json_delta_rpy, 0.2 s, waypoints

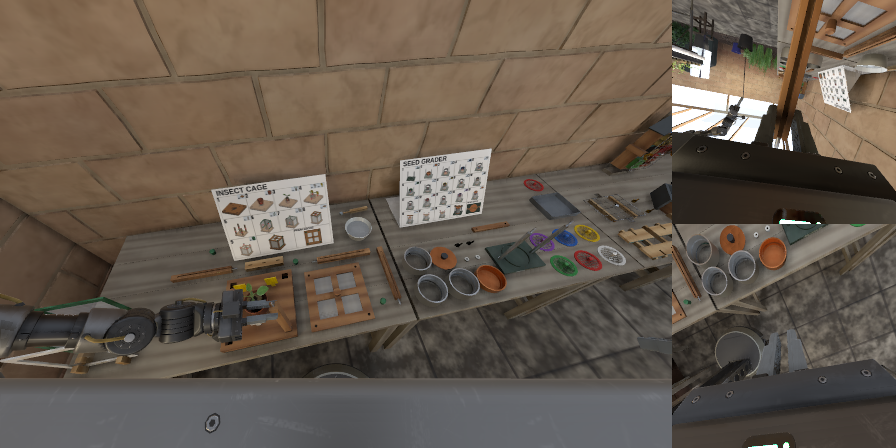R 208 -601 355, 34 0 -94, 0 -100 0, 11. L 308 164 232, 20 -94 -26, 98 21 0, 21. Base. Head 0 52. Camera 125 0 828, 62 0 -79, 0 -100 0

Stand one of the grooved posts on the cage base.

{"right": {"position": {"x": -0.2, "y": 0.2, "z": 0.1}}, "left": {"position": {"x": 2.1, "y": 0.1, "z": -6.4}, "rotation": {"roll": -0.5, "pitch": 0.0, "yaw": -0.5}, "grip": 0.08}, "base": {"forward": -0.2, "left": 0.0, "turn_left": -0.1}}
